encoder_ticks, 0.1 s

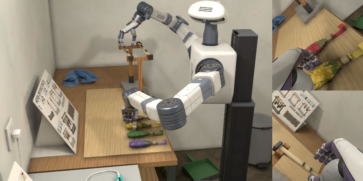R joints 131 74 -96 117 99 -78 27, 464 -286 324, 3 3 -100, 94 34 4, 37, tips 16 21 124, 21 73 126, 4 73 125, -13 73 122, -28 75 109. L joints 78 59 -92 121 92 -48 -24, 419 124 26, 0 0 -100, -15 99 0, 64, tips 15 -7 124, 21 -87 125, 4 -86 125, -12 -87 122, -28 -90 109. Torso joints 607. Base. Camera 336 1700 827, 4 -93 -37, -100 -4 -2
3533,2889,951,3382,3176,1165,2357,37,16,21,124,21,73,126,4,73,125,-13,73,122,-28,75,109,2932,2715,1002,3430,3095,1501,1775,64,15,-7,124,21,-87,125,4,-86,125,-12,-87,122,-28,-90,109,607,0,0,2048

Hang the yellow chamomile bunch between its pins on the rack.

3533,2889,951,3382,3176,1165,2357,38,15,21,124,21,73,126,4,73,125,-13,74,122,-28,76,109,2932,2715,1002,3430,3095,1501,1775,42,17,-21,124,21,-75,125,4,-76,125,-12,-87,122,-28,-90,109,607,0,0,2048
